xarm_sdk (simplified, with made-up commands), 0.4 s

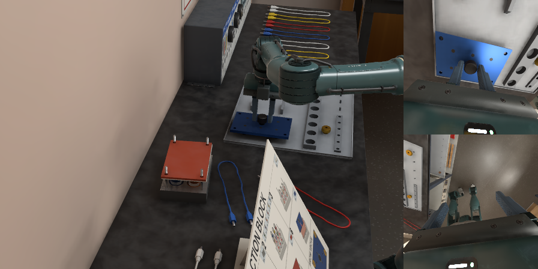R 382 -165 327, 0 0 -100, 0 -100 0, 110. L 416 459 55, 1 0 -100, -55 -83 -1, 32. Base. Camera -882 1143 889, 79 -31 -52, -35 -94 2
right.set_servo_cartesian([382.3, -165.1, 327.1, -180.0, 0.0, 0.0])
right.set_gripper_position(850)
left.set_servo_cartesian([416.3, 459.2, 55.1, -179.7, -0.3, -33.5])
left.set_gripper_position(251)
base.move(0.0, 0.0, 0.0)

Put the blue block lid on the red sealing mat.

right.set_servo_cartesian([382.1, -165.2, 326.9, -180.0, 0.0, 0.0])
left.set_servo_cartesian([416.4, 459.2, 57.7, -179.7, -0.3, -33.5])
left.set_gripper_position(138)
